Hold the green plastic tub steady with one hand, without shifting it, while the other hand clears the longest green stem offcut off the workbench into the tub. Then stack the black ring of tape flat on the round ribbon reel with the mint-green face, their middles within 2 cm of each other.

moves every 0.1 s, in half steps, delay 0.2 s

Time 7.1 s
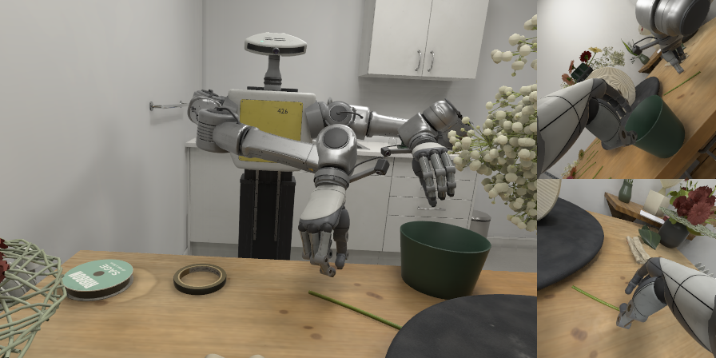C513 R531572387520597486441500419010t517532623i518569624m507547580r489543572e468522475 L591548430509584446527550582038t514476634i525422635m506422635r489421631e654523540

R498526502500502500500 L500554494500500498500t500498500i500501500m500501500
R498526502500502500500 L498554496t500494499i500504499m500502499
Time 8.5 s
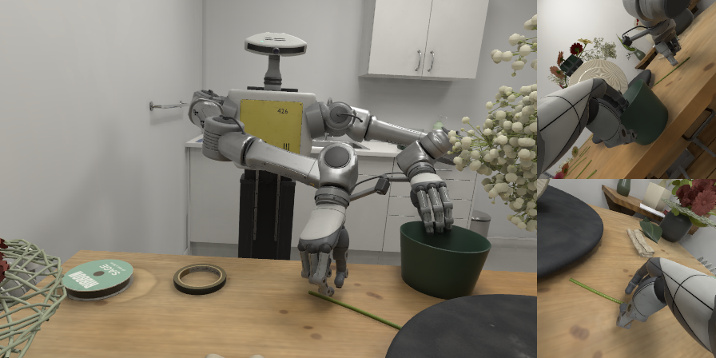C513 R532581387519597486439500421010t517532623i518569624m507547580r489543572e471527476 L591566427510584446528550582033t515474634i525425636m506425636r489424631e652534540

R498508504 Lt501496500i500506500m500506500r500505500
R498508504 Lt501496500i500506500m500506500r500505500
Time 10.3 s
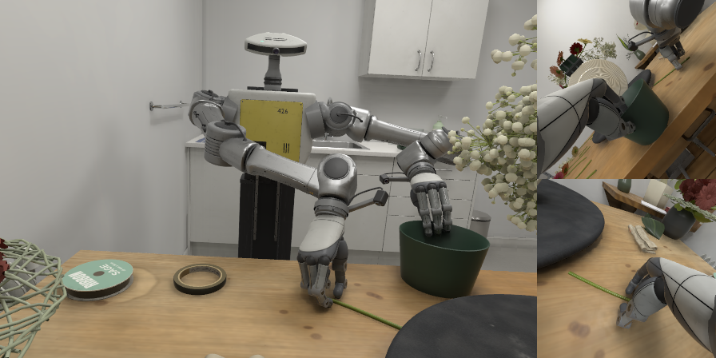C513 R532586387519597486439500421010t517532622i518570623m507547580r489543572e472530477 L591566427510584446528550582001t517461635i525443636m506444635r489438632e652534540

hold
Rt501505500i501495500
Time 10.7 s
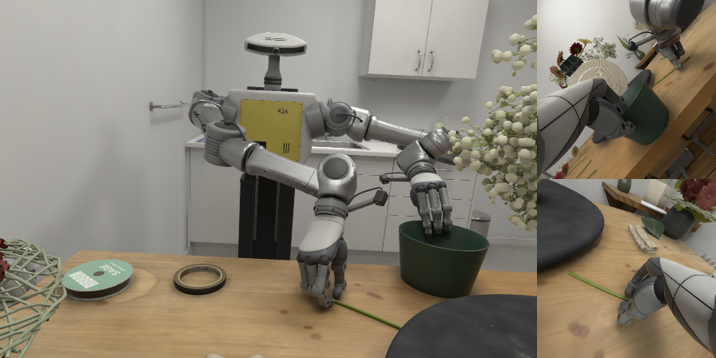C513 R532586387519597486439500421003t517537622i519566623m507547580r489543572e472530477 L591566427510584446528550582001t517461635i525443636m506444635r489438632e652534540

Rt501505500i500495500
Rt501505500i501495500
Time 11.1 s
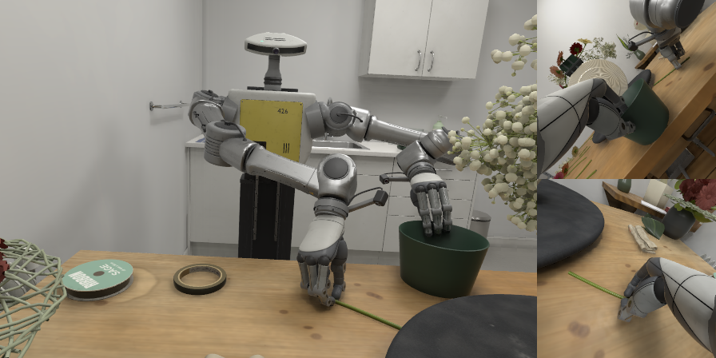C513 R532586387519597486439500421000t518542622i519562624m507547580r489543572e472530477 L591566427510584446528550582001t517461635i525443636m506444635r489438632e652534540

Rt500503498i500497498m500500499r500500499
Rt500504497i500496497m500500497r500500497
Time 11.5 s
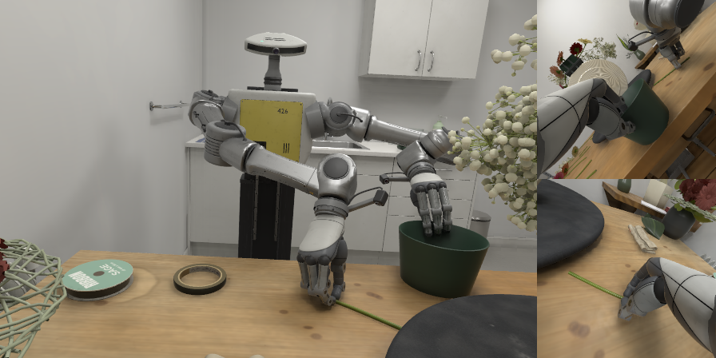C513 R532586387519597486439500421000t519544622i519560624m507547580r489544571e472530477 L591566427510584446528550582001t517461635i525443636m506444635r489438632e652534540

Ri501496499m500500497r500500497
Rm500500497r500500497
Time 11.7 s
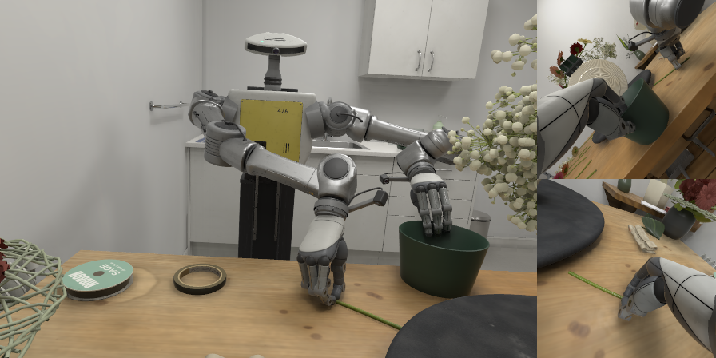C513 R532586387519597486439500421000t519544622i519560623m507547577r489544569e472531477 L591566427510584446528550582001t517461635i525443636m506444635r489438632e652534540

Rt500505499m500500497r500501497
R496496504
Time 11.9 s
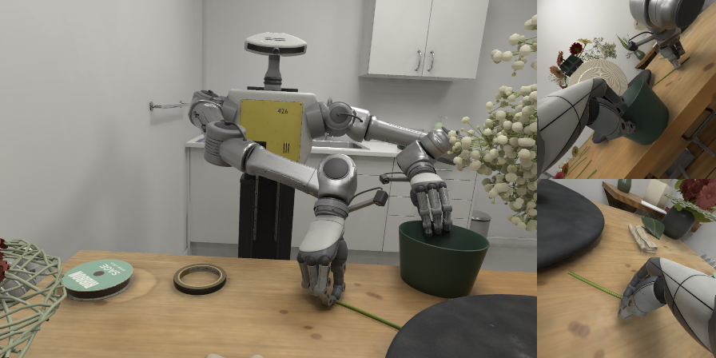C513 R532586387519597486439500421000t519544622i520560623m507547575r489544567e472530477 L591566427510584446528550582001t517461635i525443636m506444635r489438632e652534540

R491486510t500506498i500495498m500501497r500501498 Lt500494498r500503499
R487470517498498500500
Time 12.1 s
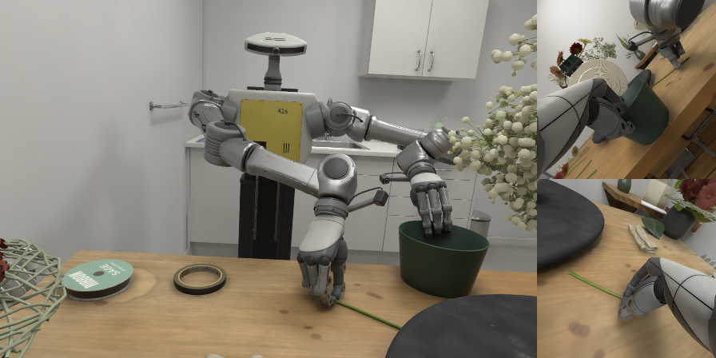C513 R532586387519597486439500421000t519544622i520560623m507547574r489544565e472530477 L591566427510584446528550582001t517461635i525443636m506444635r489438632e652534540

R489442521494490504500t501507497i501493497m500501497r500501498 Lt500494498
R493420520488480507500 Lt500494499
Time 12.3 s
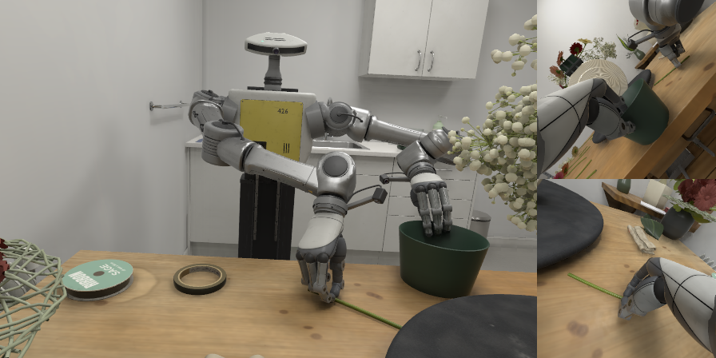C513 R531584388519597485439500421000t519544622i519560624m507547572r489545564e470530477 L591566427510584446528550582001t517461635i525443636m506444635r489438632e652534540

R503408514483474509500t501508497m500501497r500501497e461456486 Lt500494499
R509406511483470511500e468452490 Lt500494498i500503499
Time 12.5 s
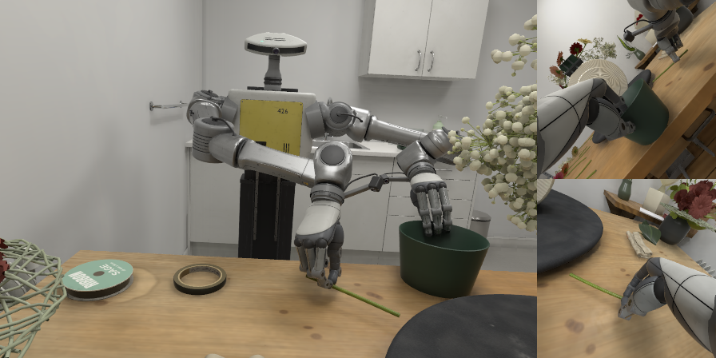C513 R530575390518597482445494417000t519544622i519560624m507548570r489545563e462526474 L591566427510584446528550582001t517461635i525443636m506444635r489438632e653534540

R515416511481468511500e476458491 Lt500494498
R517432511481468511500e480464493 Lt500494498
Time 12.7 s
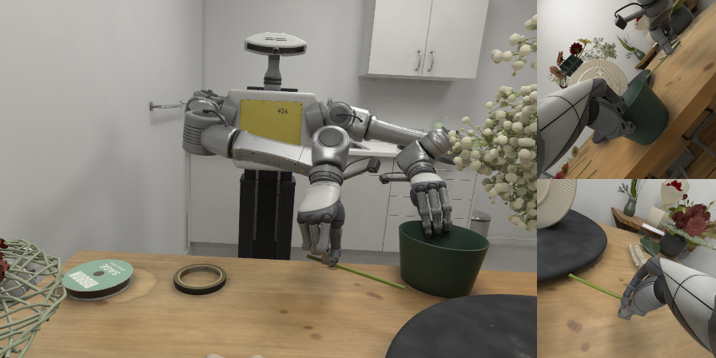C513 R531565391516596477455486412000t519544623i519560624m507549568r489546561e458521473 L591566427510584446528550582001t517461635i525443636m506444635r489438632e653534540

R518444509481468511500 Lt500494498
R518454509481470511500 Lt500494499
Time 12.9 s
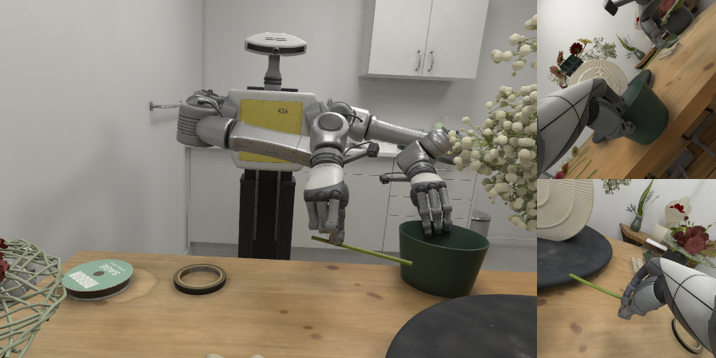C513 R533558392515595472466478409000t519544623i519560624m507549568r489546561e455517472 L591566427510584446528550582001t517461635i525444636m506444635r489438632e653534540

R519460511481470511500 Lt500494499
R521466511481468511500 Lt500494499
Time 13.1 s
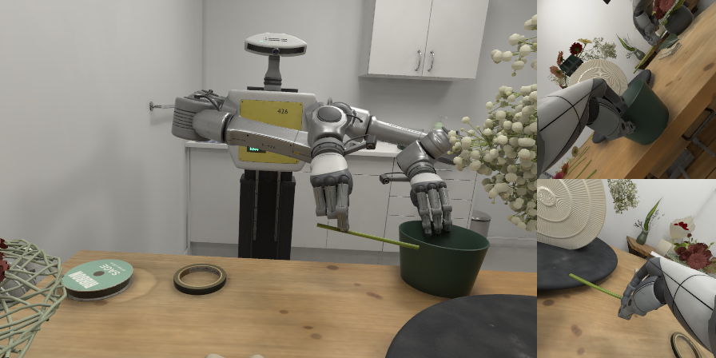C513 R535553392514593467478470407000t519544623i519560624m507549568r489546561e452514472 L591566427510584446528550582001t517461635i525444636m506444635r489438632e653534540

R521470511479468509500 Lt500494498
R522474509479468509500 Lt500494498
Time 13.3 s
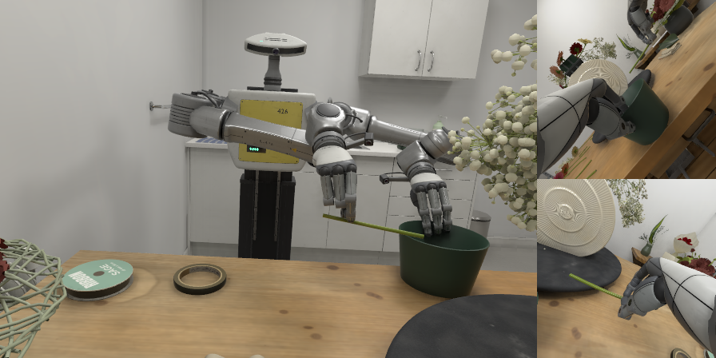C513 R537550393513592463487465407000t519544623i519560624m507549568r489546561e451513472 L591566427510584446528550582001t517461635i525443636m506444635r489438632e653534540

R521478511481468511500e486486499 Lt500494498i499503499
R521478511481470511500 Lt500494498
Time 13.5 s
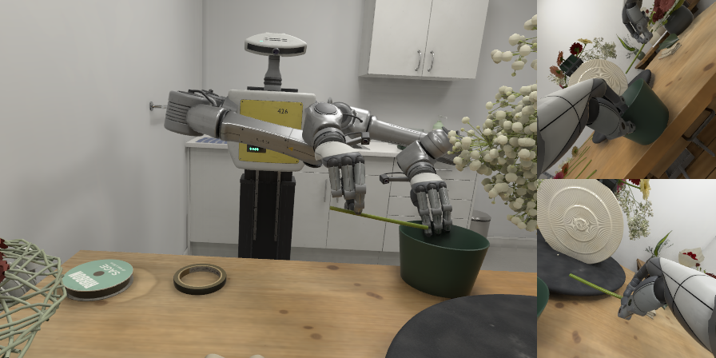C513 R540547393514590458499458409000t519544623i519560624m507549568r489546561e449512472 L591566427510584446528550582001t517461635i525443636m506444635r489438632e653534540

R523480511481470509500 Lt500494498
R524482509481468509500 Lt500494498
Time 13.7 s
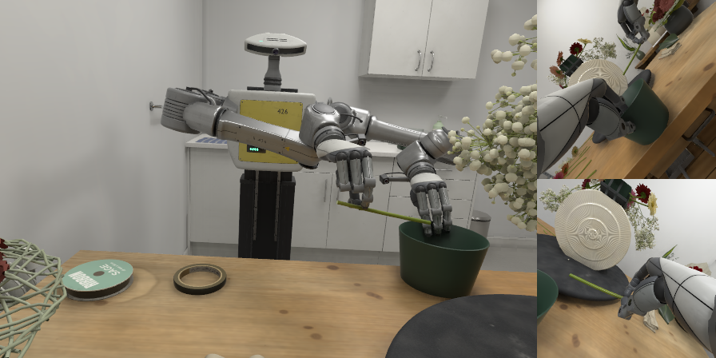C513 R542545394515587454512452413000t519544623i519560624m507549568r489546561e448511471 L591566427510584446528550582001t517461635i525443636m506444635r489438632e653534540

R522484509479468511500 Lt500494499
R521484511479468511500 Lt500494499
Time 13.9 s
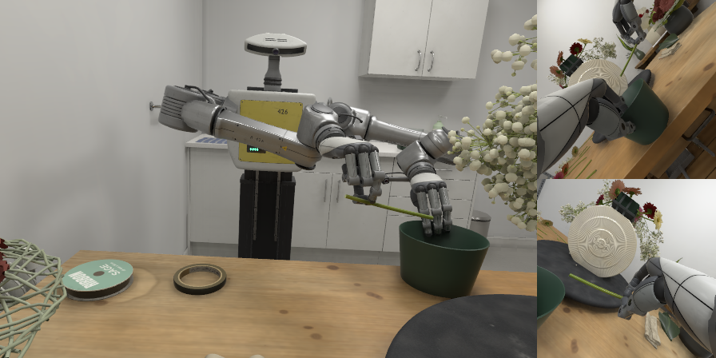C513 R546542395518584448526445420000t519544623i519560624m507549568r489546561e446509471 L591566427510584446528550582001t517461635i525443636m506444635r489438632e653534540

R521486511481468509500e490500499 Lt500494499
R522486509481468509500e492500500 Lt500494498
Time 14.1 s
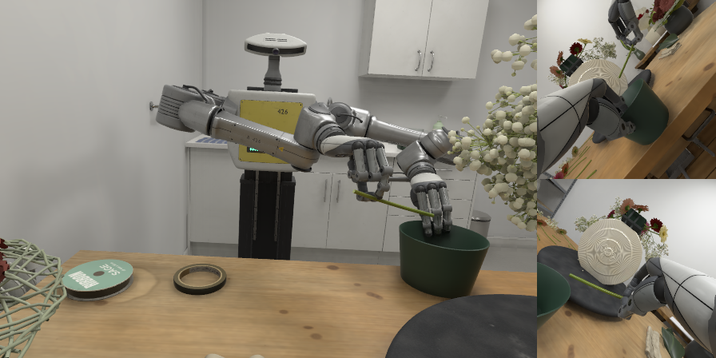C513 R548541395519581445535442427000t519544623i519560624m507549568r489546561e445509471 L591566427510584446528550582001t517461635i525443636m506444635r489438632e653534540

R522486509481468511500 Lt500494498
R522486509481468511500 Lt500494498
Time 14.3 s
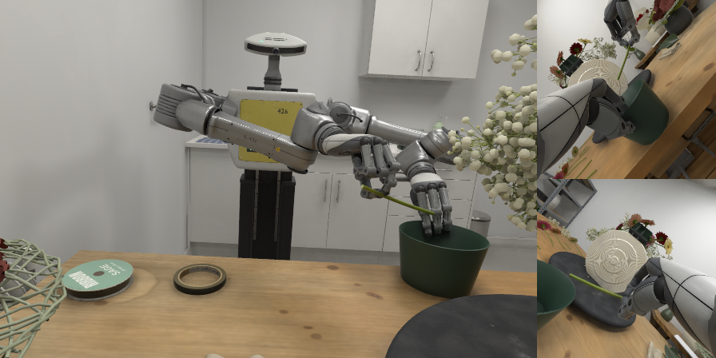C513 R552539396524577441548438438000t519544623i519560624m507549568r489546561e443508471 L591566427510584446528550582001t517461635i525443636m506444635r489438632e652534540

R522484509481468509500 Lt500494498
R522486509481468509500 Lt500494498
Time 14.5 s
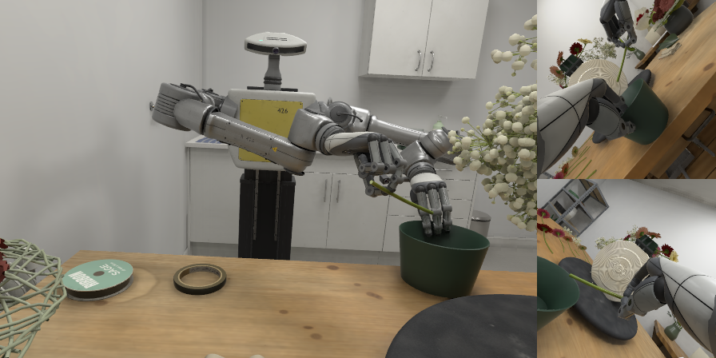C513 R554538397526575440556437446000t519544623i519560624m507549568r489546561e443508471 L591566427510584446528550582001t517461635i525443636m506444635r489438632e652534540

R522484507479468509500 Lt500494498
R522484507479468511500 Lt500494499
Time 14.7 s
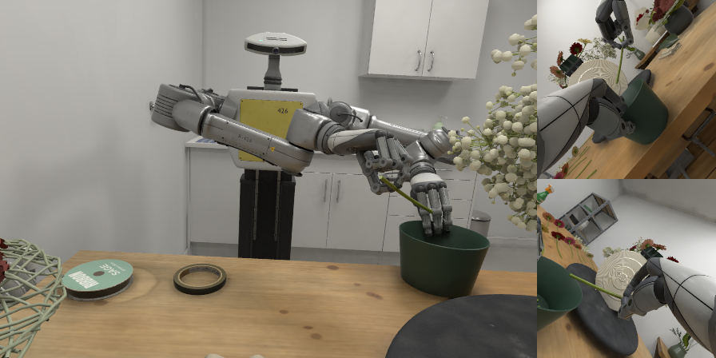C513 R557536398531571437566436460000t519544623i519560624m507549568r489546561e442510471 L591566427510584446528550582001t517461635i525443636m506444635r489438632e652534540

R522486509481468511500 Lt500494499
R522484509481468509500 Lt500494499
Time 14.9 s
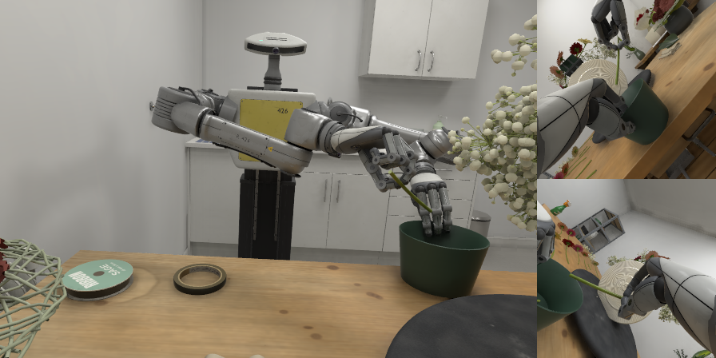C513 R560534398536568436573437473000t519544623i519560624m507549568r489546561e443511471 L591566427510584446528550582001t517461635i525443636m506444635r489438632e652534540

R522484507481468509500 Lt500494498
R522486507481470509500 Lt500494498
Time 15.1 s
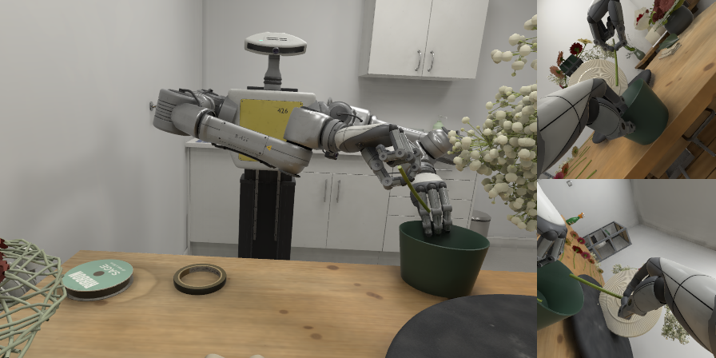C513 R562533399539566436577438483000t519545623i519560624m507549568r489546561e443512471 L591566427510584446528550582001t517461635i525443636m506444635r489438632e652534540

R522488507481470511500 Lt500494498
R522490509479468511500 Lt500494498
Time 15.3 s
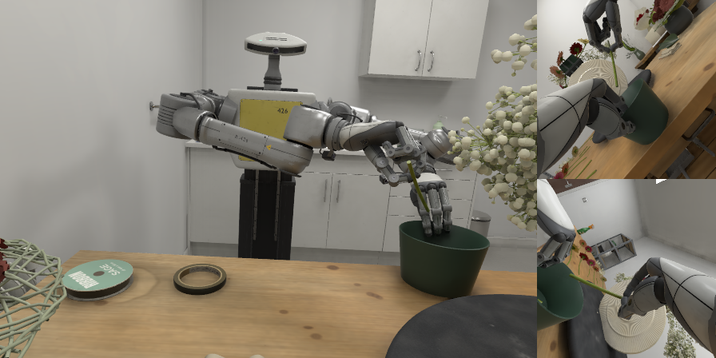C513 R565532399544563436580440497000t519545623i519560624m507549568r489546561e444514471 L591566427510584446528550582001t517461635i525443636m506444635r489438632e652534540

R520494509479468511500 Lt500494498
R522502509479470511500 Lt500494498
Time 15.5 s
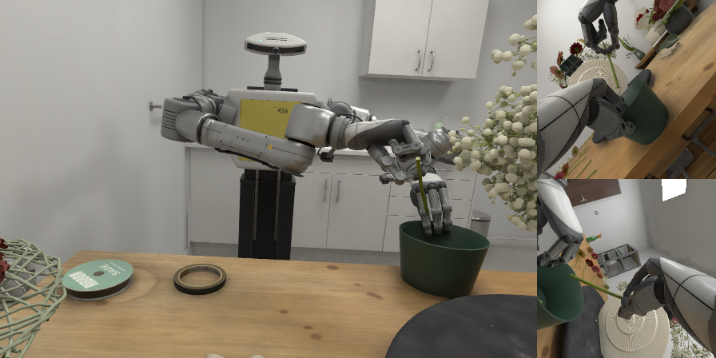C513 R568531400548560437583445510000t519545623i519560624m507549568r489546561e447516472 L591566427510584446528550582001t517461635i525443636m506444635r489438632e652534540

R520518509479472509500 Lt499494499
R517536511479474509500 Lt499494499
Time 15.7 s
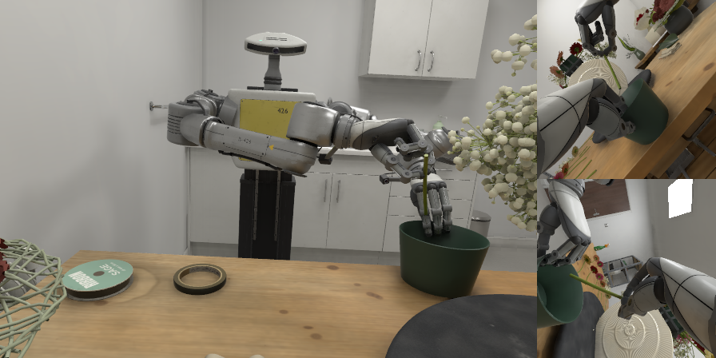C513 R571530401553558438583449524000t519545623i519560624m507549568r489546561e450518472 L591566427510584446528550582001t517461635i525443636m506444635r489438632e652534540

R511556511482484507500 Lt499494499
R503570510486494503500 Lt499494498
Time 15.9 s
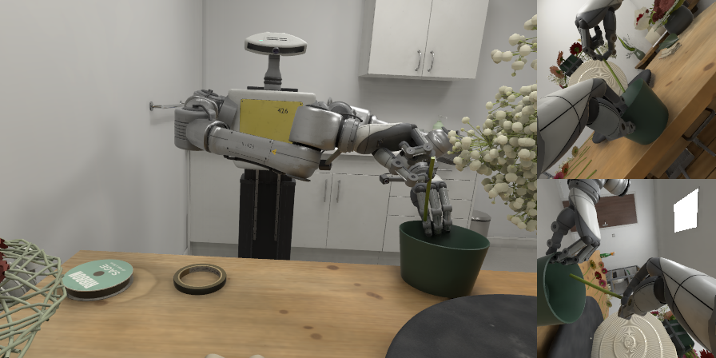C513 R573533402557555439582455536000t519545623i519560624m507549568r489546561e454521472 L591566427510584446528550582001t517461635i525443636m506444635r489438632e652534540

R498570508490498499500 Lt499494498
R498560508492500500500t501505498i501495498r500501499 Lt499494498
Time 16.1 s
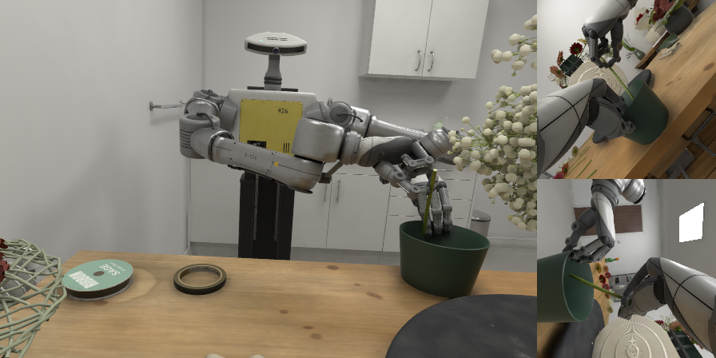C513 R575540402559552438581459543000t519545623i519560624m507549568r489546561e457526473 L591566427510584446528550582001t517461635i525443636m506444635r489438632e652534540

R498544506494500500500t500503498i500497498m500499501r500500501 Lt499494498
R500528506496500500500m500499503r500499502 Lt499494498
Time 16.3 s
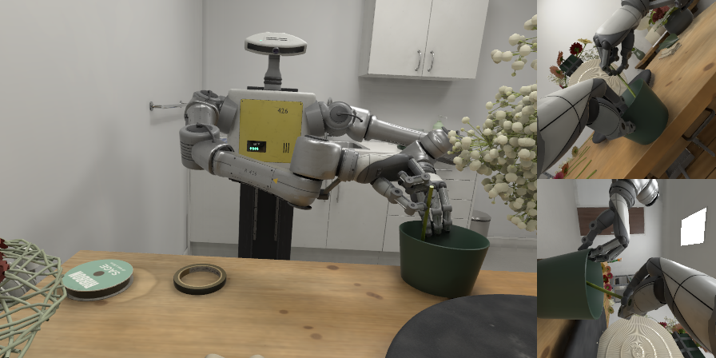C513 R574548403560550437580461545000t519545623i519560624m507549568r489546561e457533474 L591566427510584446528550582001t517461635i525443636m506444635r489438632e652534540

R498516506r500499503 Lt499494498
Rm500500503 Lt499494498
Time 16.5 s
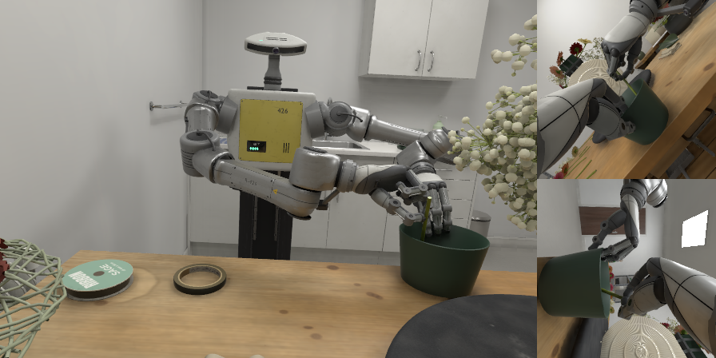C513 R575552403560549436580462546000t519544622i519560624m507548569r489546561e457537476 L591566427510584446528550582001t517461635i525443636m506444635r489438632e652534540

Lt499494499
Lt499494499
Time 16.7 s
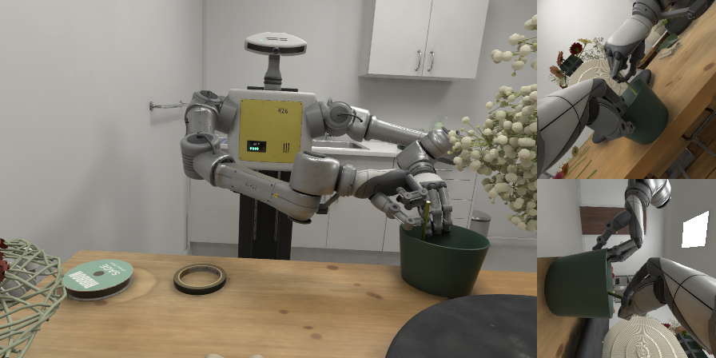C513 R575554403560548436580462546000t519544622i519560623m507548571r489545563e458539476 L591566427510584446528550582001t517461635i525443636m506444635r489438632e652534540

R498496502498500500500t500503499i500498499r500500501 Lt499494499
Rt500501500i500499500 Lt499494498
Rt500499500i500501500m500500499r500500499 Lt499494498
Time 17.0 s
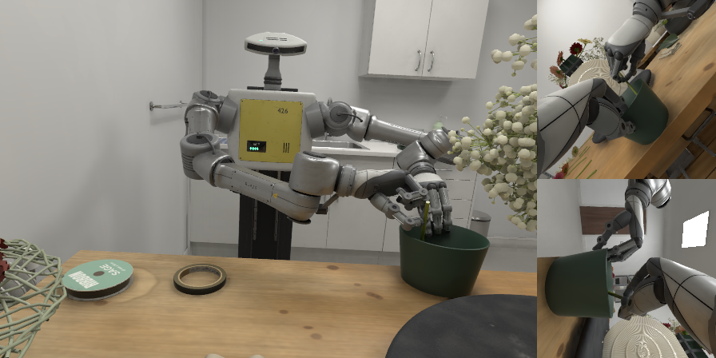C513 R575554403559549436580462546000t519544622i519560623m507548572r489545563e457539476 L591566427510584446528550582001t517461635i525443636m506444635r489438632e652534540

Rr500500499 Lt499494498
R498498504t500499500i500501500 Lt499494498
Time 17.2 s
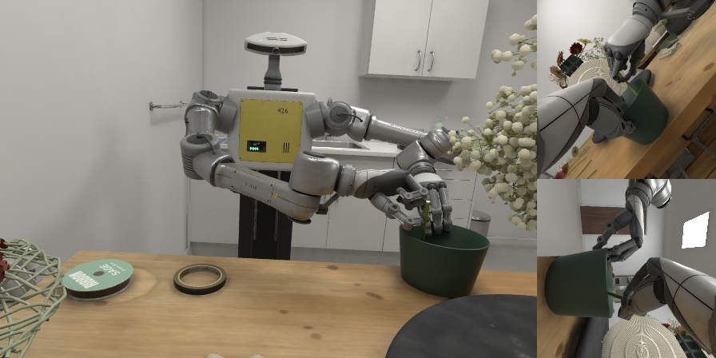C513 R575553403559548436580462546000t519544622i519560624m507548572r489545564e457539476 L591566427510584446528550582001t517461635i525443636m506444635r489438632e652534540

Rt500498500i500502500 Lt499494498
Rt499494500i499505500m500499503r500499504 Lt499494498
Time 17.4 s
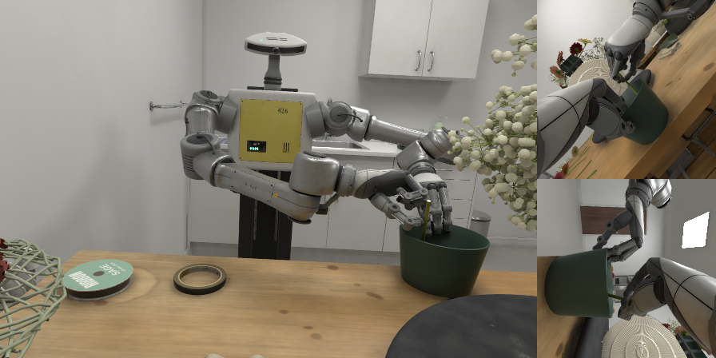C513 R575553403559548436580462546000t518543622i519561623m507548571r489545563e457539476 L591566427510584446528550582001t517461635i525443636m506444635r489438632e652534540

Rt499493500i499505500m500499506r500499505 Lt499494498
Ri499503500m500500505r500499506 Lt499494498
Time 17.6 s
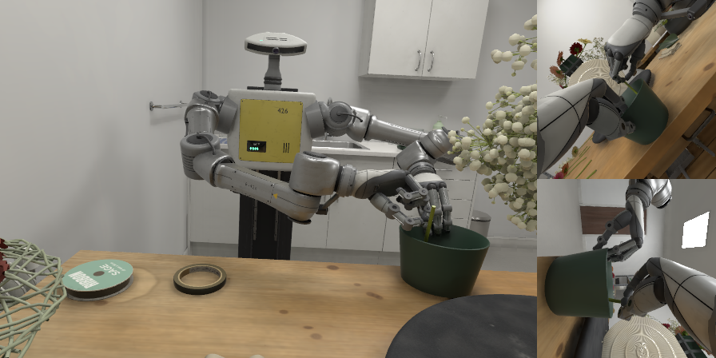C513 R575554403559548436580462546000t518543622i519561624m507548571r489545563e457539476 L591566427510584446528550582001t517461635i525443636m506444635r489438632e652534540

Rm500501504r500499505 Lt499494499
Rm500500502 Lt499494499
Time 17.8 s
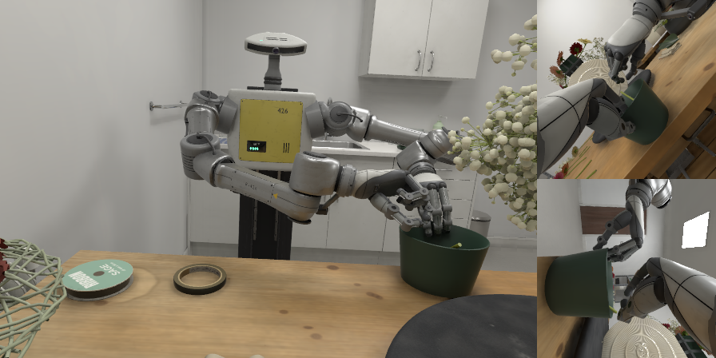C513 R575554403559548436580462546001t518539622i518565623m507547574r489544566e457539476 L591566427510584446528550582001t517461635i525443636m506444635r489438632e652534540

Rm500500502 Lt499494499
Rm499500502 Lt499494498
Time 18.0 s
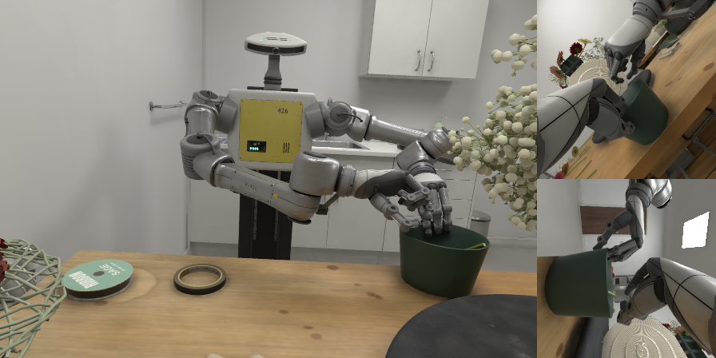C513 R575554403559548436580462546004t517536622i518566624m507547577r489544570e457539476 L591566427510584446528550582001t517461635i525443636m506444635r489438632e652534540

Rm499500502 Lt499494498
Rm500500502 Lt499494498
R496494506t500498500i500501500 Lt499496499i499502499r500502499
